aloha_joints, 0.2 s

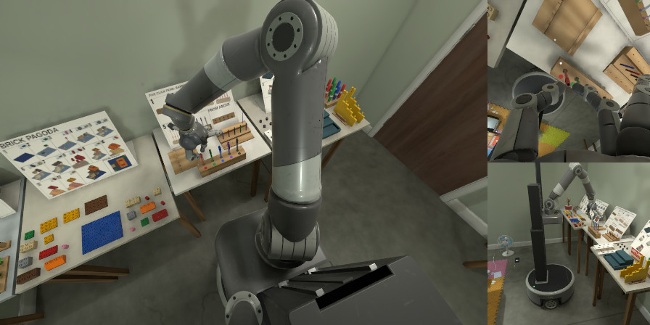R joints 23 33 54 118 -61 54 93, 520 153 948, 11 -6 -99, 66 -74 11, 12, tips 0 -18 176, 30 122 160, 0 17 179, -30 124 157. Torso joints 770. Base. Head -20 58. Camera 5 133 1625, 50 -18 -85, -34 -94 0
[0.409, 0.575, 0.939, 2.068, -1.057, 0.941, 1.619, 0.08, 0.000, -0.018, 0.176, 0.030, 0.122, 0.160, 0.000, 0.017, 0.179, -0.030, 0.124, 0.157, 0.770, 0.000, 0.000, 0.000, -0.347, 1.013]

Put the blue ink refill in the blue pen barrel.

[0.446, 0.559, 0.954, 2.049, -1.032, 0.966, 1.555, 0.08, 0.000, -0.018, 0.176, 0.030, 0.125, 0.157, 0.000, 0.017, 0.179, -0.030, 0.125, 0.157, 0.770, 0.000, 0.000, 0.000, -0.347, 1.013]
